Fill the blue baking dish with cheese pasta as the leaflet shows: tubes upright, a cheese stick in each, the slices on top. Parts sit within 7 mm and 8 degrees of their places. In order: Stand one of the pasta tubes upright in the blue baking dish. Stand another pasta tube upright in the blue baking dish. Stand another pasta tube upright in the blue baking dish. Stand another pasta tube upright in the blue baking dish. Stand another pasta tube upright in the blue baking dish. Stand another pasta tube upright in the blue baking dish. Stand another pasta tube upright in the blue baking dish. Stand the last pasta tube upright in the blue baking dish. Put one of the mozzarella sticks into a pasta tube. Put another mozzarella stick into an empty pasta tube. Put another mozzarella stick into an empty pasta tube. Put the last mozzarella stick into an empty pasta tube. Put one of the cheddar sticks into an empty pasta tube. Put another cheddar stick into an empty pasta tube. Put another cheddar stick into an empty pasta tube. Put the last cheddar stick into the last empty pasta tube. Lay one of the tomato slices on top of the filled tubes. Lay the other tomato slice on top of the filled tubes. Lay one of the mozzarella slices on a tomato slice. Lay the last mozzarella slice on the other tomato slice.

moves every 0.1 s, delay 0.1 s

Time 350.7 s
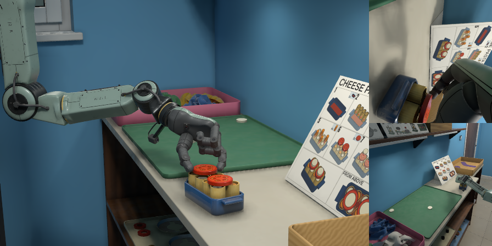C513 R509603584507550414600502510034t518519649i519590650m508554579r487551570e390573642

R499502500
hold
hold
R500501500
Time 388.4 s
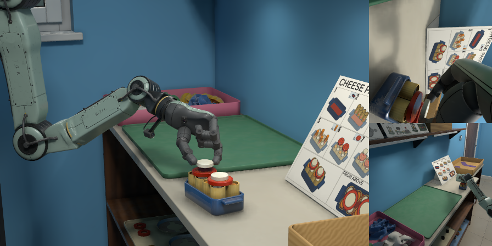C513 R509599584512550414599502515020t518528649i521581651m508553580r486550571e395600641

Rm500500502
hold
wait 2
R500501500
hold
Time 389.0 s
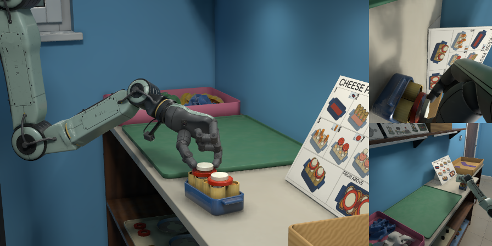C513 R509601584512550414599502515020t518528649i521581651m508553582r486549573e394600641

R500501501
R500501501
hold
R500501500
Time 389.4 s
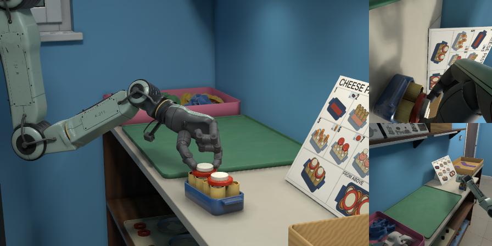C513 R509601584512550414599502515020t518528649i521581651m508553582r486549573e394600641

hold
R500501500
hold
R499501500
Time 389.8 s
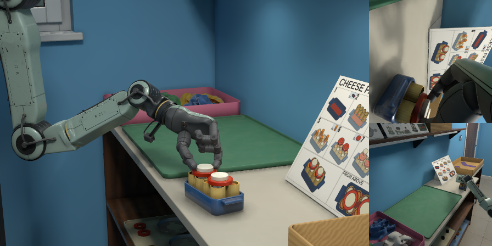C513 R509602584512550414599502515020t518528649i521581651m508553582r486549573e394600641

hold
R500501500
hold
R500500500
